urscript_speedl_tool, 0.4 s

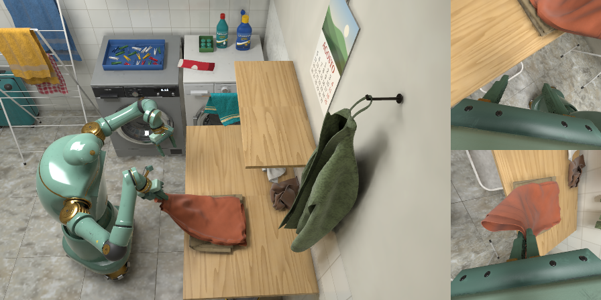R -231 1367 758, 55 84 3, 83 -55 5, 5. L -249 1411 1066, 31 91 -28, -68 0 -73, 70. Base. Camera 2450, 3 80 60, 100 -3 0

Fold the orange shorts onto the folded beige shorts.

speedl(in_tool([0.007, 0.050, 0.058, 0.43, 0.00, 0.00]), a=5) # right
rq_move(255) # right
speedl(in_tool([-0.071, 0.042, 0.010, -0.12, -0.17, 0.30]), a=5) # left
rq_move(92) # left
set_base([0.000, 0.000, 0.000])
